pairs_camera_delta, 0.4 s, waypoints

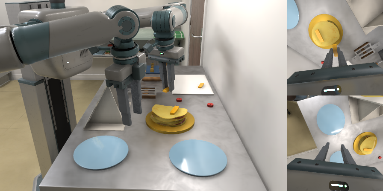R -32 55 685, 7 87 49, 46 -47 76, 50. L 98 -34 955, 12 84 53, -80 -23 56, 18. Camera 478, -2 -91 -41

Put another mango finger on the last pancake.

R: position x=+0 y=+0 z=+0 | L: position x=-29 y=+33 z=-45 rotation rx=-0.3 ry=-8.5 rz=-4.0 grip=-5
